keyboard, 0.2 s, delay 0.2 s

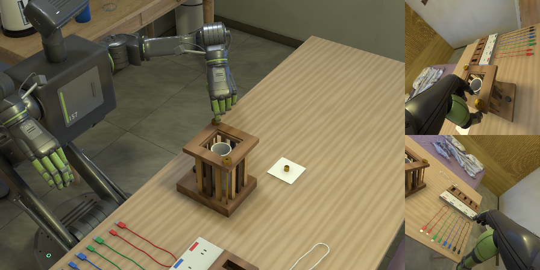R -378 821 879, 0 100 0, 80 0 -60, 96, tips 15 -12 123, 21 106 124, 4 106 125, -13 107 122, -28 104 102. L 13 895 1175, 0 100 0, -16 0 99, 27, tips 15 -18 124, 15 -76 125, 6 -44 74, -10 -40 66, -21 -39 59. Base. Camera 1128, -2 64 77, 100 3 0

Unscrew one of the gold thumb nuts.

L> f8 x8
